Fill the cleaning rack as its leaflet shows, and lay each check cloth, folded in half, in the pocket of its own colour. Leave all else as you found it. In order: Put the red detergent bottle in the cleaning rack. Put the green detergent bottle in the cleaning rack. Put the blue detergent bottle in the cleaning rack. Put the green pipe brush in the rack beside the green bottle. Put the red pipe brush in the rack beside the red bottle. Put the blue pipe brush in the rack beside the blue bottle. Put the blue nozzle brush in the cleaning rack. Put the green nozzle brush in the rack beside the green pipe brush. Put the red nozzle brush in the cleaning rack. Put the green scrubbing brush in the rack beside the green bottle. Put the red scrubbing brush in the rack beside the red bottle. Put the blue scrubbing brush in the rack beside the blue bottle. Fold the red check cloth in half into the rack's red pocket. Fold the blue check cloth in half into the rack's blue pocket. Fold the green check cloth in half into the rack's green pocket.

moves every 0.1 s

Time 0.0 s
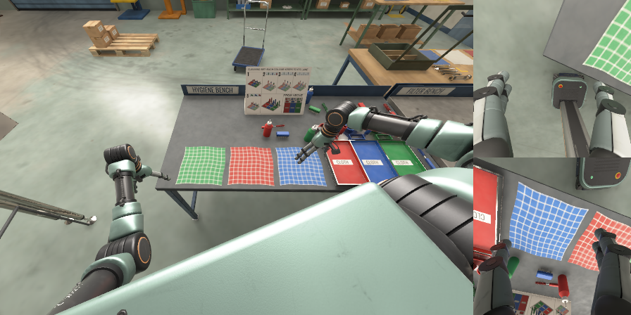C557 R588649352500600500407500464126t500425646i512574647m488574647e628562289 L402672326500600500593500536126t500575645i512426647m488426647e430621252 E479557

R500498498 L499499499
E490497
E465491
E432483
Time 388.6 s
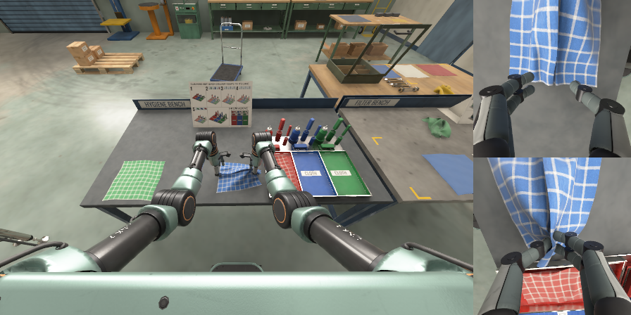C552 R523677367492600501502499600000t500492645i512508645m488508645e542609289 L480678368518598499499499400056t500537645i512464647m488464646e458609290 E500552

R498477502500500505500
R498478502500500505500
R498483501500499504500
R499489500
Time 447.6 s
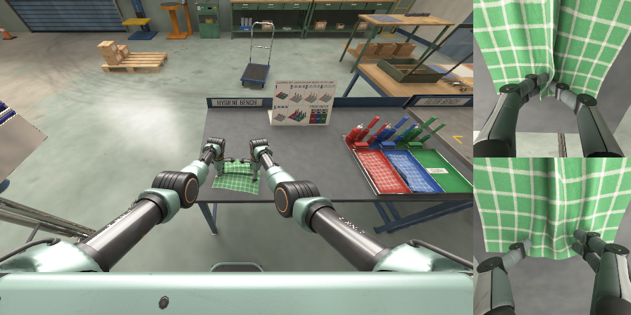C552 R525690368499600501501499600065t500458645i512541646m488540646e542604294 L479690370501600501499501400005t500503646i512488647m488473647e461598298 E500552

Li500507499m500505500
L499499497i500503499m500505500
Lm500505500
R500500498 Lm500505500
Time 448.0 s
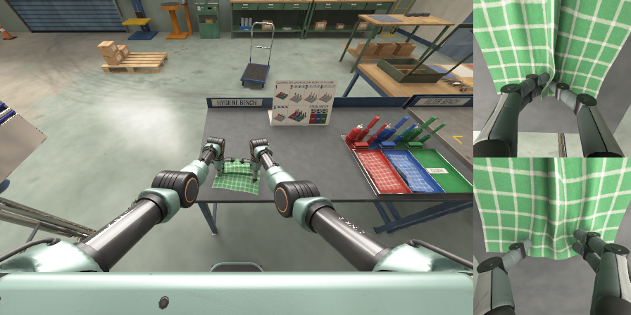C552 R525690368499600501501499600065t500458645i512541646m488540646e542604294 L479690370501600501499501400002t500503646i512488648m488480647e461598299 E500552

Lm500505500
R500501498m500502501 Lm500505500
Lm500505500
Lm500505500
Rm500503501 Lm500506500
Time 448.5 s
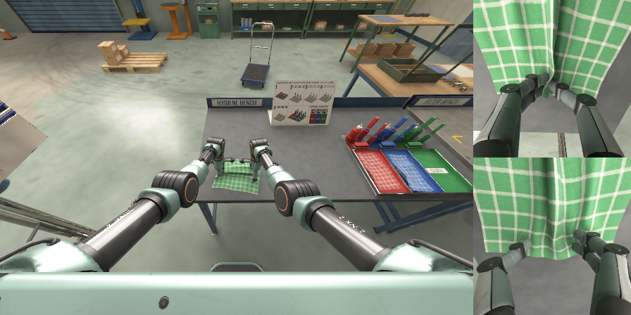C552 R525690369499600501502499600065t500458645i512541646m488539647e542603295 L479690370501600501499501400000t500503646i512488648m488484647e461598299 E500552

Lm500507499
Rm500504501 Lm500507499
Lt500496498i500505498m500504498
Rt500499500 Lt500493496i500508497m500506497
Rm500505500 Lt500490495i500510496m500508496
Lm500508497
R500500497
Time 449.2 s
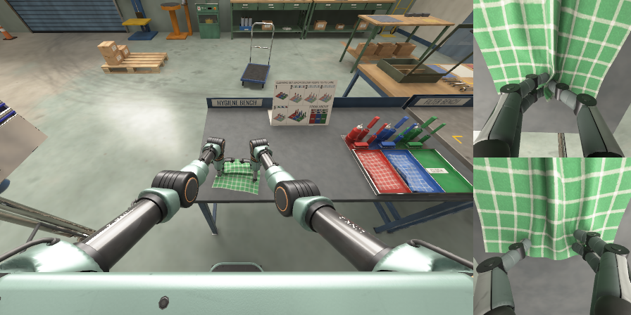C552 R525690369499600501502499600065t500458645i512541646m488540646e542603295 L479690370501600501499501400000t500502645i512488647m488488646e461598299 E500552

Rm500506500
Rm500506501
R500501498
hold
